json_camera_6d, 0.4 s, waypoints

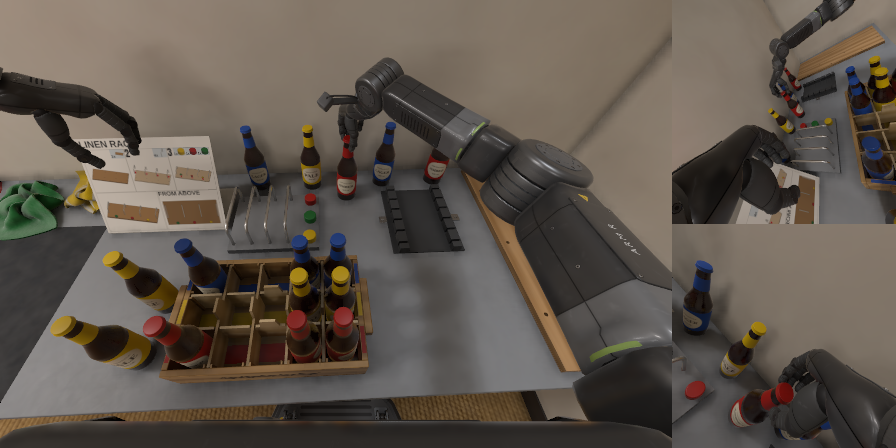R 33 -221 701, -1 58 81, -30 -78 55, 35, tips 15 22 124, 21 72 125, 4 73 125, -13 74 121, -27 76 109. L -378 -120 448, 7 57 82, -82 50 -28, 40, tips 15 -19 125, 21 -74 125, 4 -74 126, -13 -75 122, -28 -76 110. Base. Head 0 52. Camera 1426, 0 -61 -79
{"right": {"position": [0.033, -0.221, 0.701], "rotation": [-0.953, 0.237, -0.187, -0.302, -0.776, 0.554], "gripper": 0.035, "thumb": [0.015, 0.022, 0.124], "index": [0.021, 0.072, 0.125], "middle": [0.004, 0.073, 0.125], "ring": [-0.013, 0.074, 0.121], "little": [-0.027, 0.076, 0.109]}, "left": {"position": [-0.378, -0.120, 0.448], "rotation": [0.569, 0.650, -0.505, -0.820, 0.501, -0.278], "gripper": 0.040, "thumb": [0.015, -0.019, 0.125], "index": [0.021, -0.074, 0.125], "middle": [0.004, -0.074, 0.126], "ring": [-0.013, -0.075, 0.122], "little": [-0.028, -0.076, 0.110]}, "base": [0.000, 0.000, 0.000], "head": [0.001, 0.900]}

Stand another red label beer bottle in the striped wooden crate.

{"right": {"position": [0.033, -0.221, 0.700], "rotation": [-0.953, 0.237, -0.187, -0.302, -0.776, 0.554], "gripper": 0.027, "thumb": [0.015, 0.026, 0.125], "index": [0.021, 0.067, 0.126], "middle": [0.004, 0.068, 0.126], "ring": [-0.013, 0.068, 0.121], "little": [-0.027, 0.070, 0.109]}, "left": {"position": [-0.378, -0.121, 0.448], "rotation": [0.568, 0.650, -0.505, -0.820, 0.501, -0.278], "gripper": 0.040, "thumb": [0.015, -0.020, 0.125], "index": [0.021, -0.074, 0.125], "middle": [0.004, -0.074, 0.126], "ring": [-0.013, -0.075, 0.122], "little": [-0.028, -0.076, 0.110]}, "base": [0.000, 0.000, 0.000], "head": [-0.002, 0.900]}
